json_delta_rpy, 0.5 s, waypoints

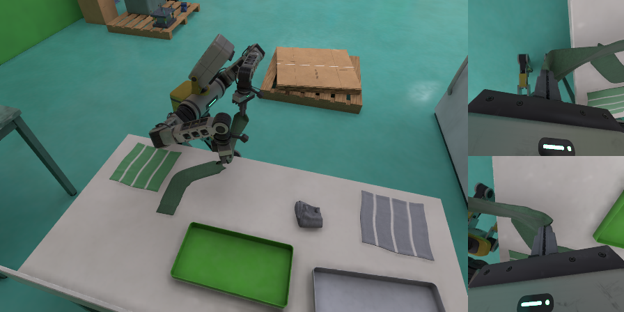R 417 -374 993, -3 4 -100, 67 -74 -5, 2. L 336 -60 993, -1 -5 -100, -23 -97 5, 2. Base. Camera 827 -990 1822, -34 58 -74, 87 50 0

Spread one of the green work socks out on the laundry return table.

{"right": {"position": {"x": -0.8, "y": -1.3, "z": -0.8}, "rotation": {"roll": 0.0, "pitch": 0.1, "yaw": -0.5}, "grip": 0.00}, "left": {"position": {"x": -0.2, "y": -1.3, "z": -0.4}, "rotation": {"roll": 0.1, "pitch": 0.0, "yaw": -0.5}, "grip": 0.00}, "base": {"forward": 33.2, "left": -4.8, "turn_left": -16.8}}
